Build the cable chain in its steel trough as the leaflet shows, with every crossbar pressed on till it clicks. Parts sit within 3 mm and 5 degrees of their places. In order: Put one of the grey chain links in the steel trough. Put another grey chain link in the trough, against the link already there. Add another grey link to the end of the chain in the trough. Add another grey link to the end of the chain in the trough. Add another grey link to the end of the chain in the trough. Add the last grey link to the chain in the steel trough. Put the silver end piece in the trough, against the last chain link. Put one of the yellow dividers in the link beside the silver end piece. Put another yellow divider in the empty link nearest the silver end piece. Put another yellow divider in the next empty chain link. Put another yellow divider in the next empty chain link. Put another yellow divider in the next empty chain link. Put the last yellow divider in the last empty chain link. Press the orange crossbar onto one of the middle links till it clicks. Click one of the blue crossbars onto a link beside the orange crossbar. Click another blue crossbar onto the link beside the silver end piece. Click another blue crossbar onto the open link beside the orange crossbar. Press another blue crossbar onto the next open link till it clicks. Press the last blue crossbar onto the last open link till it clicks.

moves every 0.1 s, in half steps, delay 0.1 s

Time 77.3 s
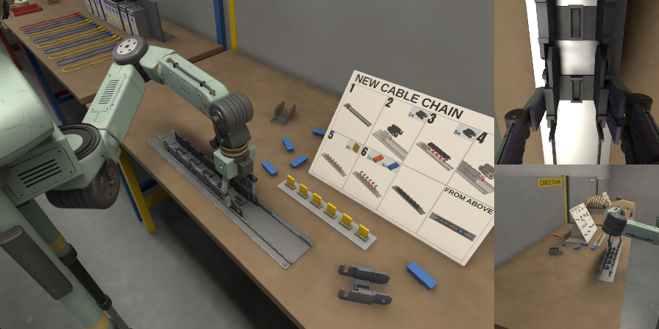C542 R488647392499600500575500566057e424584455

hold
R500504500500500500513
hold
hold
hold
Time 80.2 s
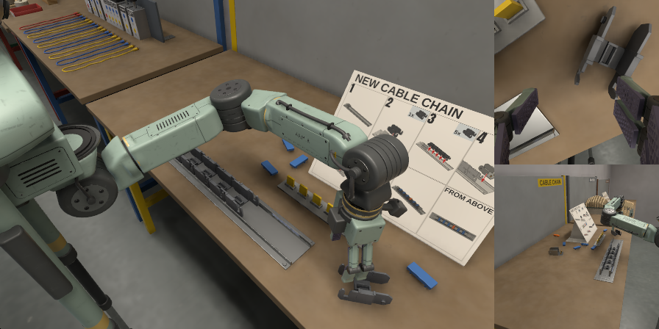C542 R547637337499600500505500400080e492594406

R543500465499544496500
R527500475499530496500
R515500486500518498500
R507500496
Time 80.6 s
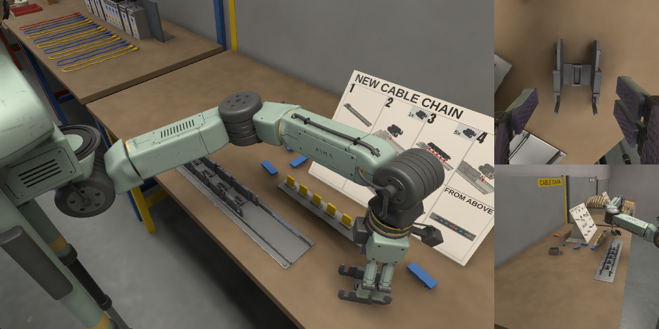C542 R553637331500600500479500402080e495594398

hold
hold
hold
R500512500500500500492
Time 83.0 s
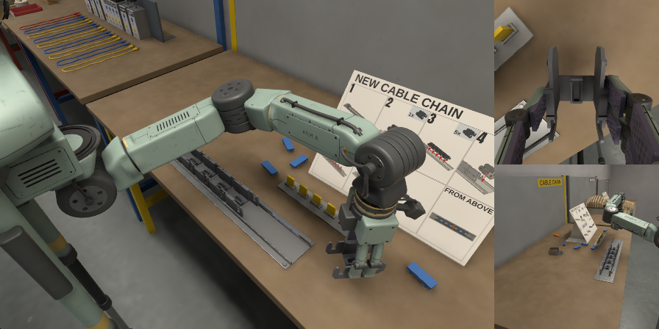C542 R544632340501600500520500402057e489590409

R441500555499424502500e459490568
R439500556500422502500e453488567
R439500554500424502500e449484562
R439500554500424502500e446482558
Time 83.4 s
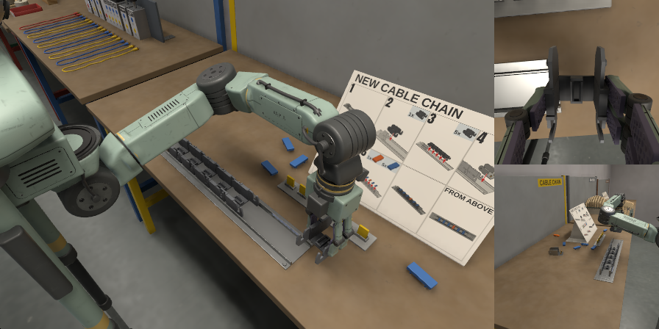C542 R531632352501600500570500429057e479587424

R439500556499422502500e442482557
R439498556499422502500e436480557
R441500553500424502500e434480551
R439500556500424502500e427478549
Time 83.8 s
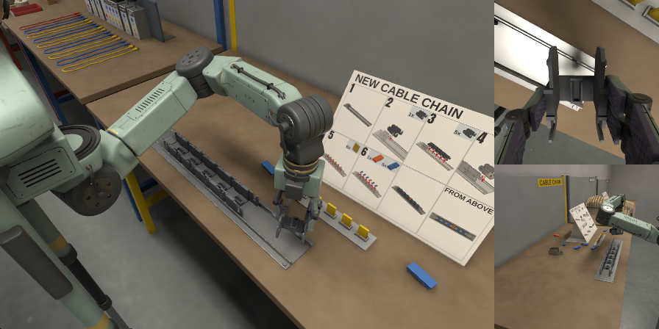C542 R518632364500600500598500481057e465583436

R439500554498426500500e424478543
R439500554498422500500e419476540
R441500553500422502500e425492539
R446502550500432502500e439516535
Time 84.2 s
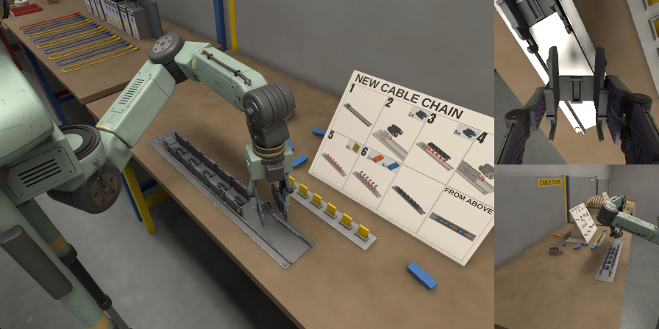C542 R504632376501600500592499538057e447579446

R455508542500444502500
R470514528500460502500
R483516516500476502500
R492512508
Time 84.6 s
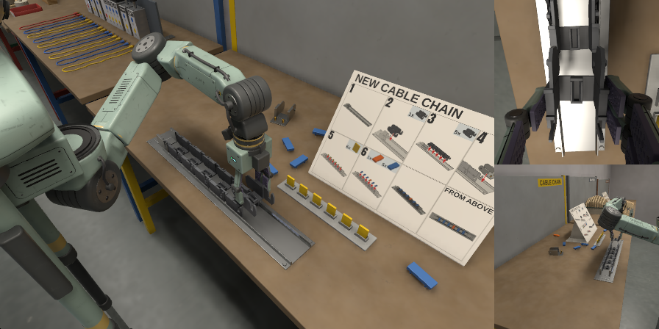C542 R497634383500600500576500566057e438581450

R499504502500498500500
hold
hold
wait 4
R510500491
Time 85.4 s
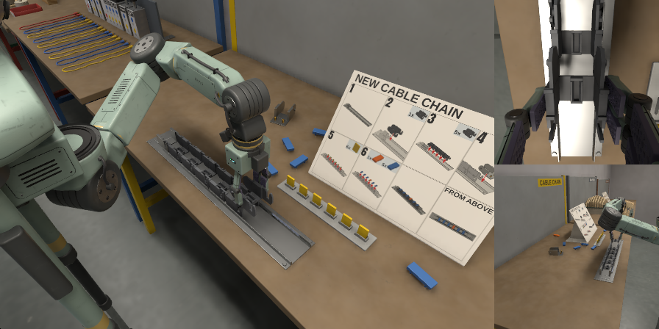C542 R497635383500600500575500566057e438581451

R517502484
R516506482500498500500
R511510487
R506514492
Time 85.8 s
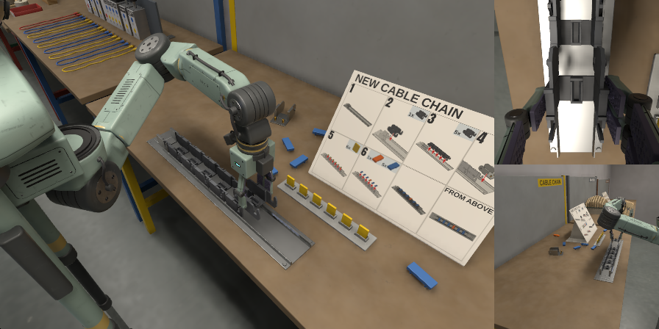C542 R500636380499600501574500567057e443581449

R503518497
R500524500e500506502
R498530500e499508504
R500532500e503512503
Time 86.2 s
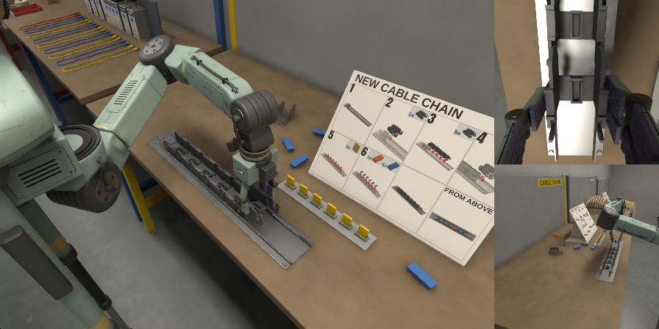C542 R500641379500600501574500567057e443583449

R500532500e503514503
R500524500e501510504
R500518500e502508501
Re500504502
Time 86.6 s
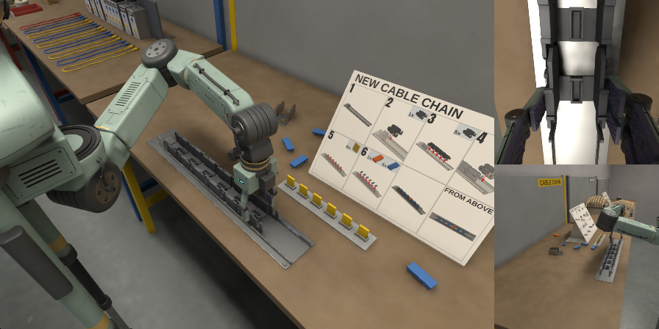C542 R500647379500600500574500567057e444585450

R500502500
hold
hold
R500502500500500500513
hold
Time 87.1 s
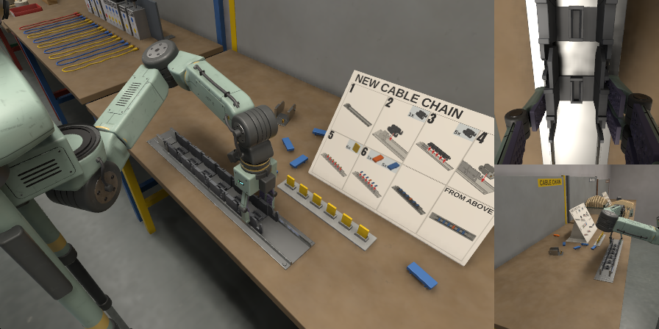C542 R500647379499600500574500567058e444585450

hold
hold
hold
hold
R500492500
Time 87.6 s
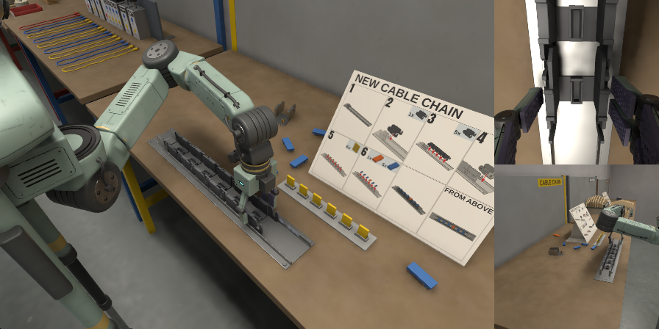C542 R500647379500600500574500567070e444585450

R500476500
R501464506500502500500
R505456519500506500500
R510462543500514500500e473494509
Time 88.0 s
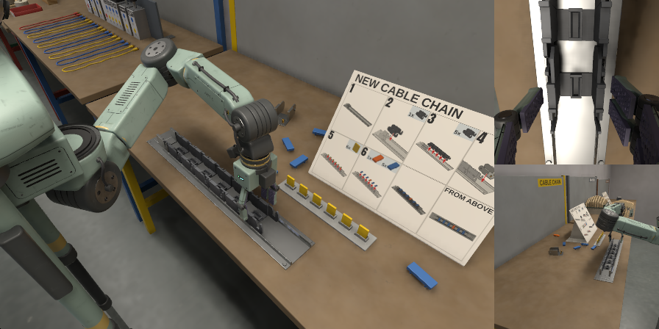C542 R500642380500600500575500566070e442584450

R518474574500524500500e461510518
R521490596500530500510e458528523
R524498605500534500500e460534522
R524500607500536500500e465532519
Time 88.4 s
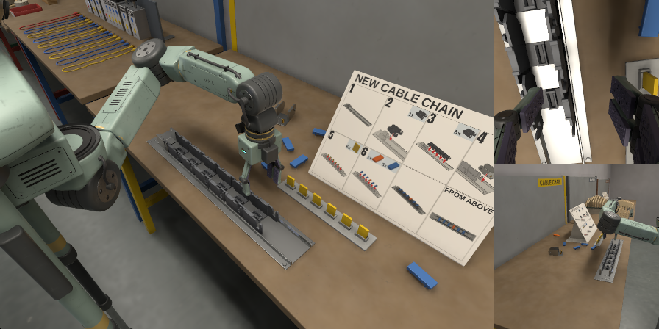C542 R504637398500600500586500550073e433588454

R526502607502534500500e473530515
R527502611502534500500e478526511
R525502609502536500500e481504505
R525502609502536500500e482484500
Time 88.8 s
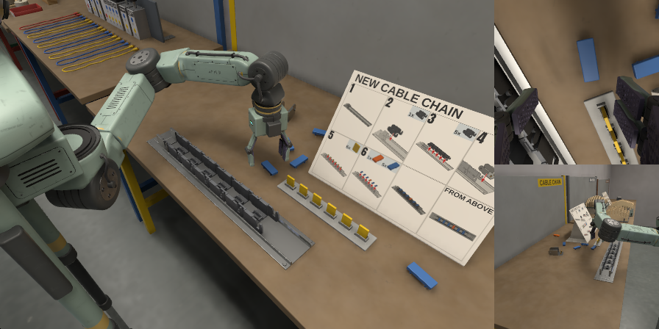C542 R510637421500600499597501525080e428593457

R526500607504534499500e494492499
R527500611504534499500e504508501
R526502607502534500500e508510500
R526502609502536500500e516508498
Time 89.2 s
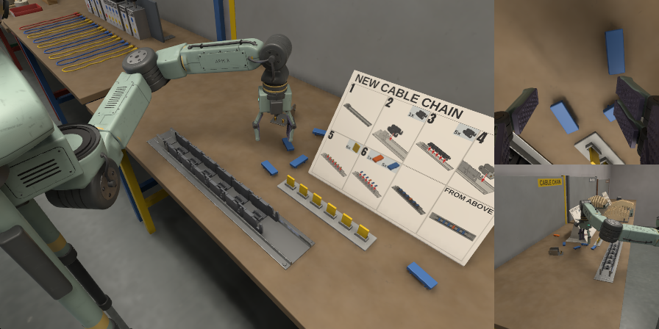C542 R515637445499600499600501499080e428593457

R526500609502536500500e524508496
R528502606502534500500e531504492
R526502609502534500500
R525500603504534499500
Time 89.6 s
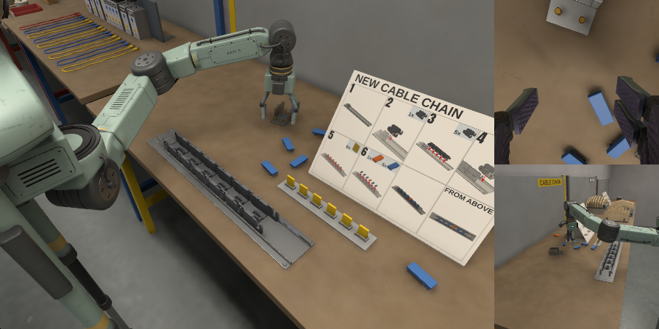C542 R521637469499600499596501472080e436595455

R526500597503532497500
R521502579503526497500
R516502556504518499500
R510500533504510499500
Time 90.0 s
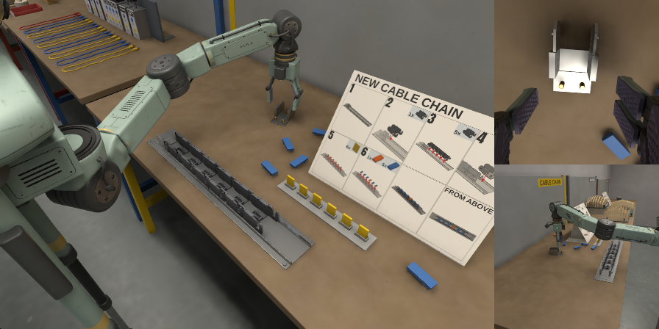C542 R525637489500600499588500452080e447596451

hold
hold
hold
hold
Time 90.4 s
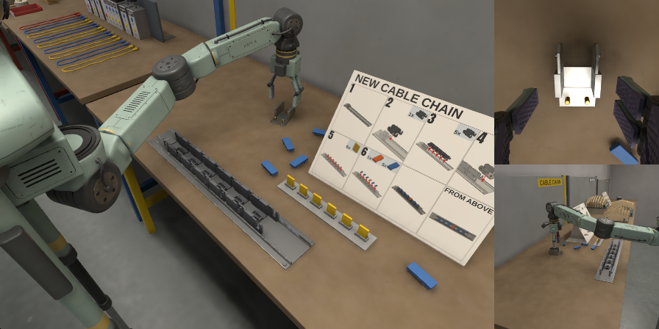C542 R526637491500600500586500450080e447596451

R502514500500500500492
R504528499
R504538499e497512505
R502542500
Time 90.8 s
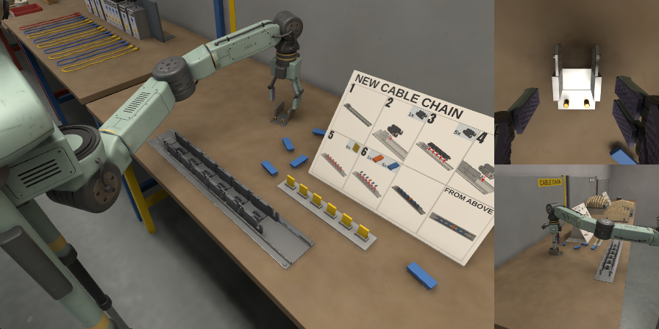C542 R527641491500600500586500450072e447598452

R500534500
R500524500500500500500
R500512500
hold
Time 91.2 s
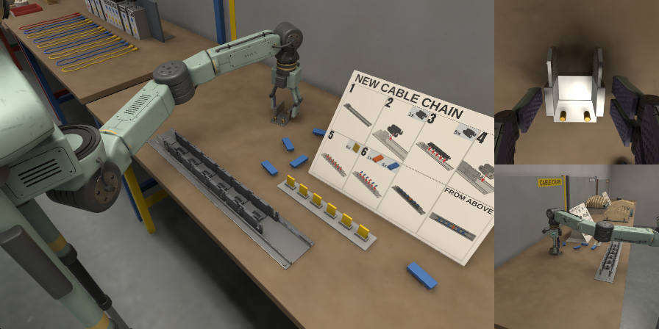C542 R527648491500600500586500450072e446600452

hold
R498500500500500500460
R500500500500500500460
R500500500500500500460
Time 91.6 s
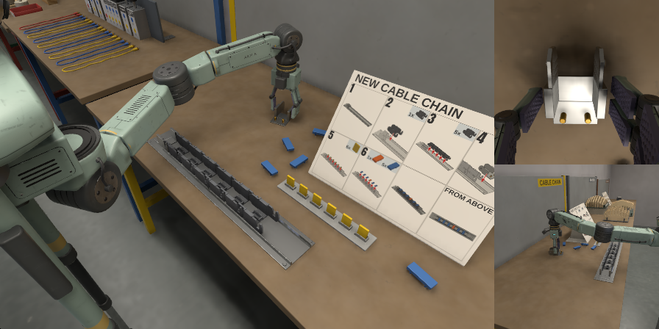C542 R527648491500600500586500450064e446600452

R500500500500500500460
R500500500500500500460
R500500500500500500490
R500498500500500500490
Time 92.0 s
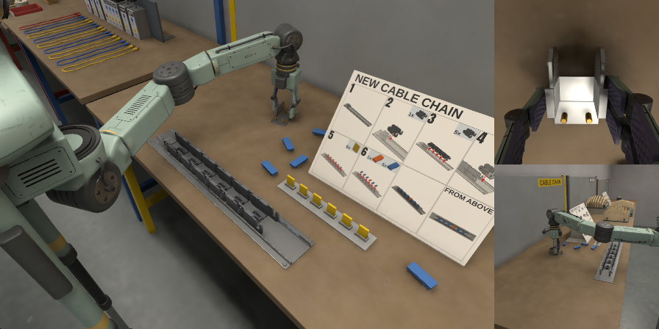C542 R527648491500600500586500450057e446600452

R500482500500500500490
R500464500
R500444500
R499432494
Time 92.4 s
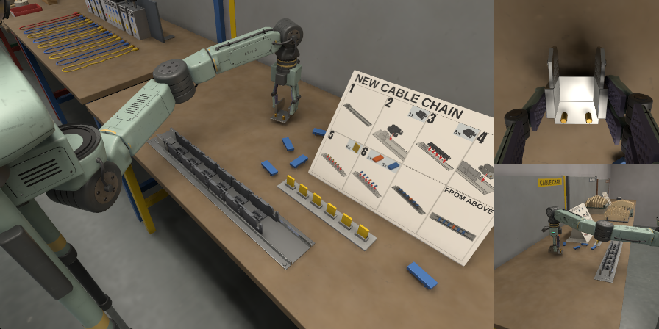C542 R526641491500600500586500450057e447597451

R498442474500494500500
R494460450500486500500e475476506
R488476427500478500500e454482513
R484488407500472500500e450490516
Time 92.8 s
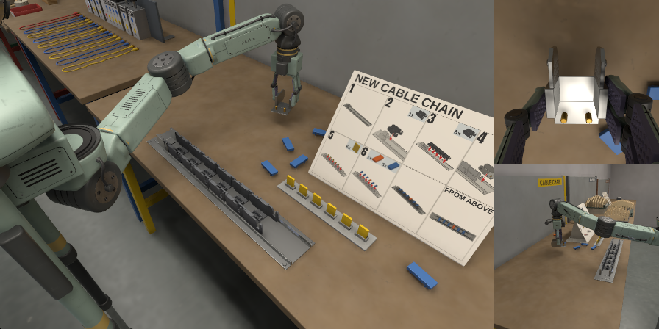C542 R525632481500600501591500458057e442592453

R483494397498468500500e460496514
R486496399496468501500e473498509
R485498397496470501500e477496506
R484500393498470500500e480492503
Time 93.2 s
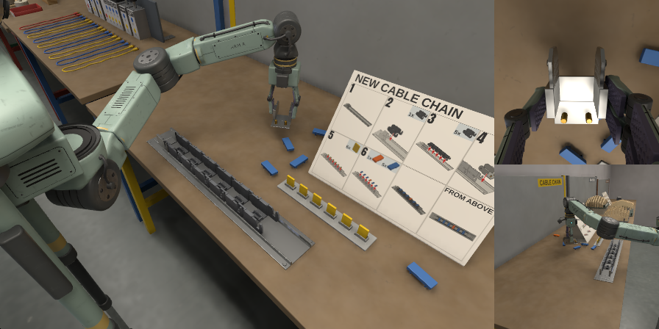C542 R522632459500600501598500481057e434591455

R485498395498468500500
R485498395498468500500
R484498399498470500500e500490498
R485498397498470500500e505484495
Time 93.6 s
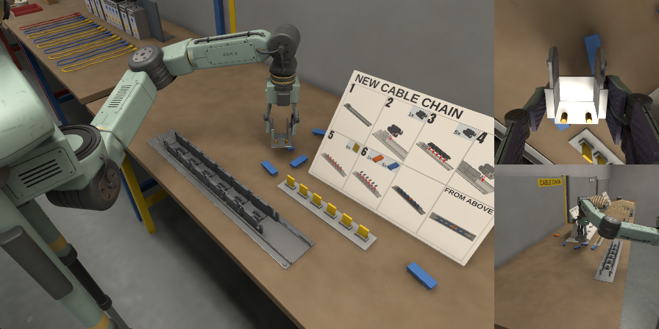C542 R518632436500600501600500504057e432589455

R484498393498468500500e510480491
R484498393498468500500e516480490
R485498397498468500500e519476487
R485498395498470500500e525474484
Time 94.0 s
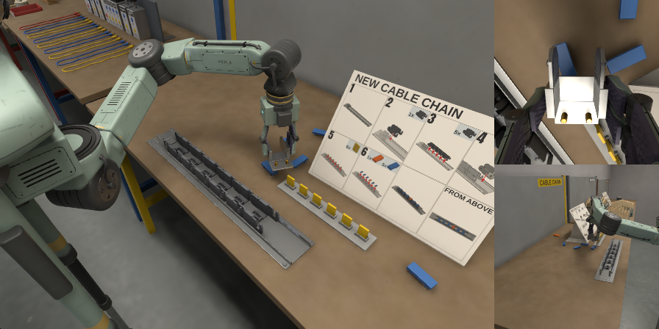C542 R515632413500600501596500528057e435584453

R484498393498470500500e530474480
R487498394498468500500e536472477
R487498396498468499500e539478476
R485500397498470500500e553502479
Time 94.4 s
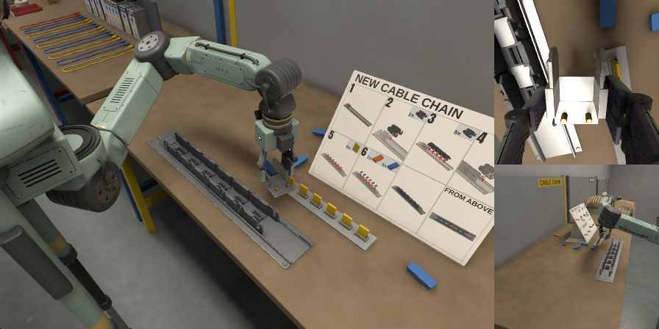C542 R512632390500600501586500550057e443579448

R485502403498472500500e554504477
R488506416498476500500e550508478
R491512438498482500500e546524485
R496516466498490500500e529524493
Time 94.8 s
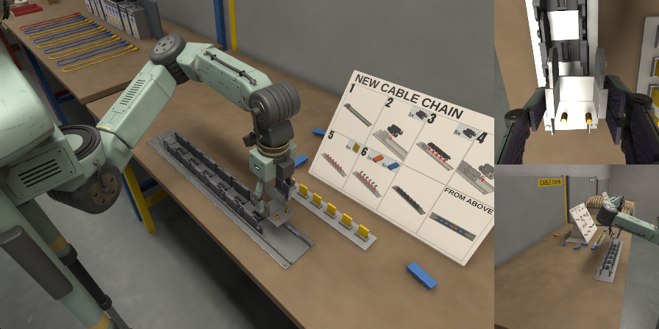C542 R509633372499600500576500565057e454581443

R499510486
hold
hold
hold
R508498492
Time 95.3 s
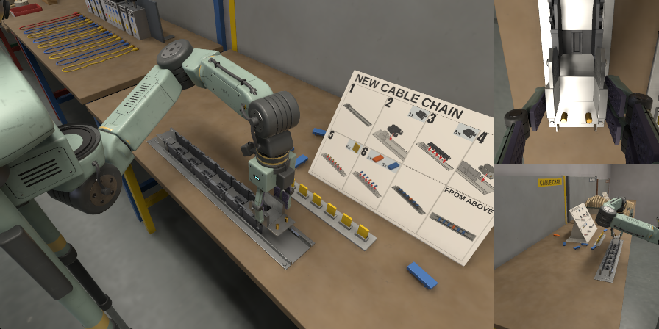C542 R508635370499600500575501566057e456583443

R515500484
R514504482
R511508487501500498500
R507512494
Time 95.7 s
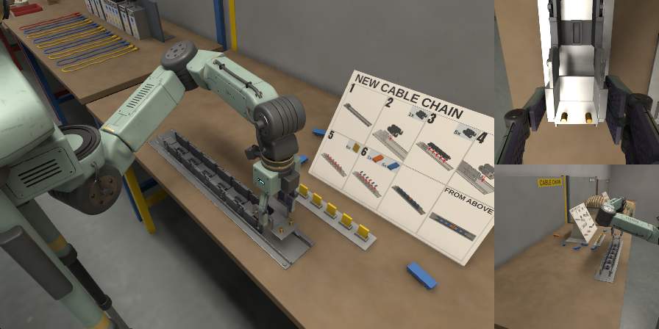C542 R511636367499600500575501566057e460583440

R501516498
R500522500
R498528500
R498532500
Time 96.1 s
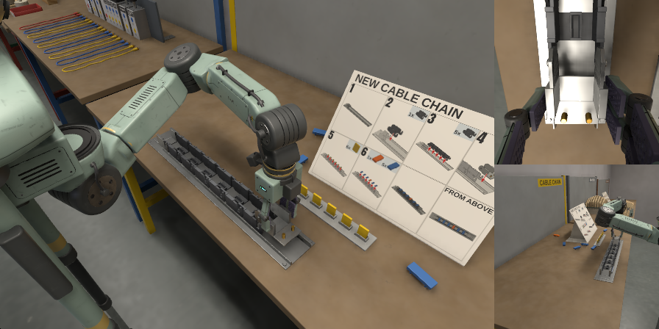C542 R512641367500600500575500566057e461585441

R500530500e502510501
R500522500e500504502
R500514500e500504502
R500506500e500502500
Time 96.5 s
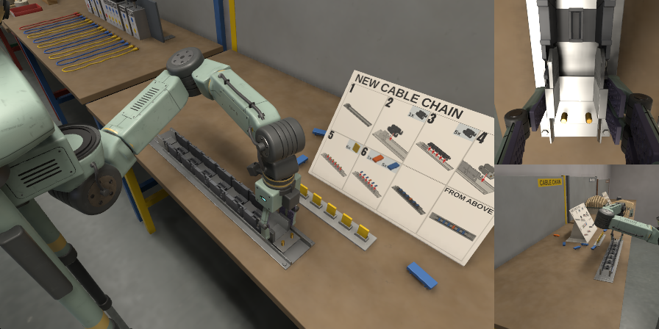C542 R512647366500600500575500566057e461587441

hold
hold
hold
R498502500500500500512
hold
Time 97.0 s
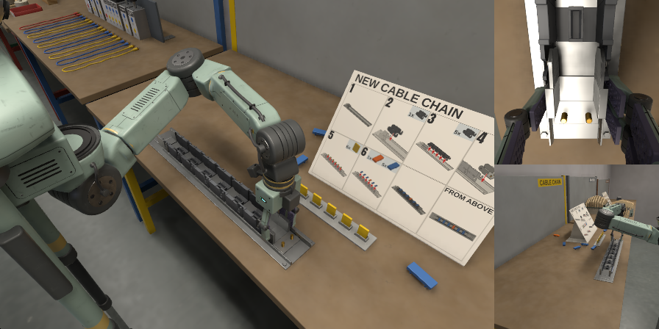C542 R512647366500600500575500566057e461587441

hold
hold
hold
hold
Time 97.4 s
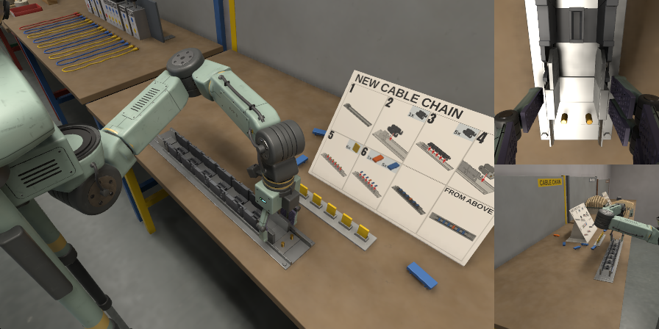C542 R511647367500600500575500566069e461587441

R500492500
R500478500
R506466499
R518458498
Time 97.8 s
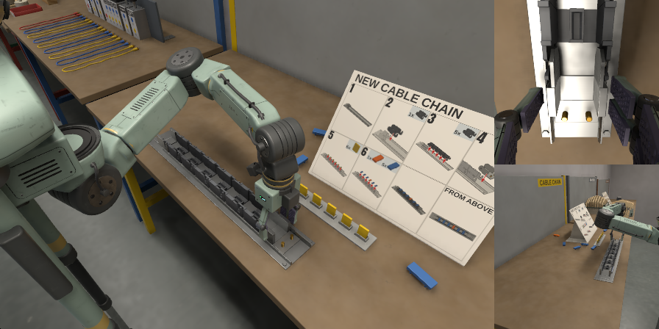C542 R512644367500600500575500566070e461586441

R540462496
R569474496e534488469
R589488495500500500460e546494460
R601494494e555506454
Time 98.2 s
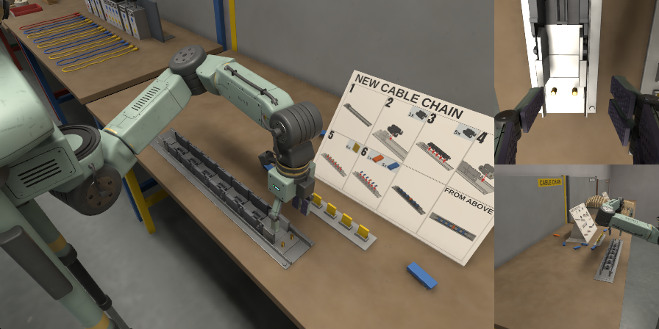C542 R523637366499600500575500566069e468584434

R603500493e556510449
R603502491e554508444
R599502492
R595502493
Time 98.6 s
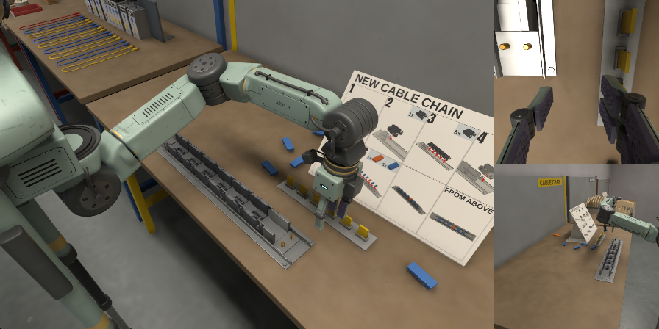C542 R545637364499600500575501566041e480586422

R579504495
R555506497
R533504498
hold
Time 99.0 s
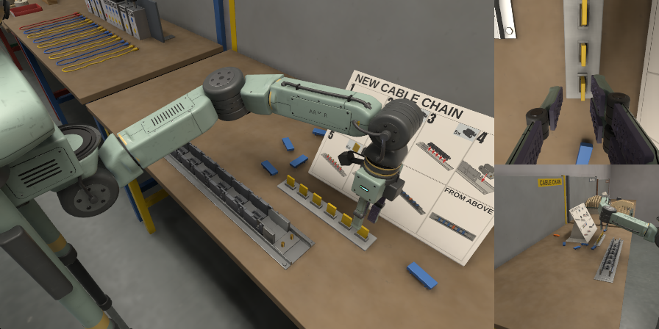C542 R560637363499600500575501566030e487589413

hold
hold
hold
R502518500500498500489
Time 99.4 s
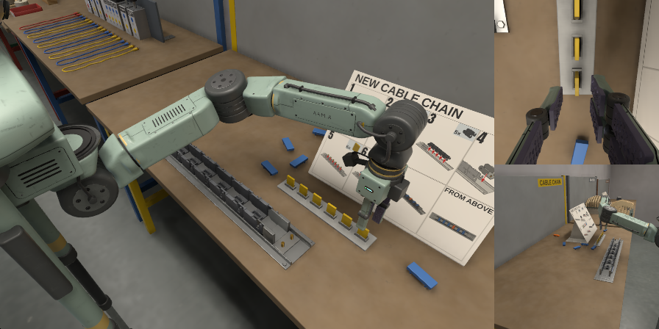C542 R561637363500600500575500566030e487589413

R502536500e501510504
R502540500
R500530500
R498518500
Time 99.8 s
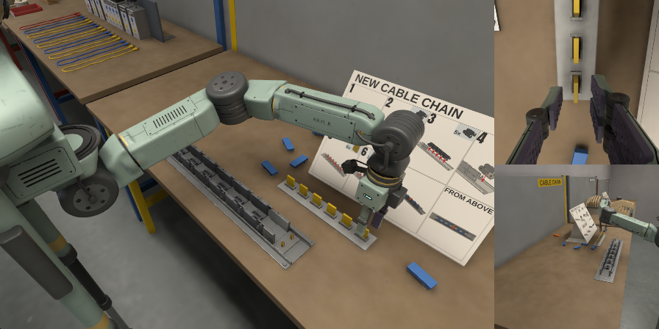C542 R561644363500600500574500567030e487592414

hold
hold
R502498500500500500481
hold
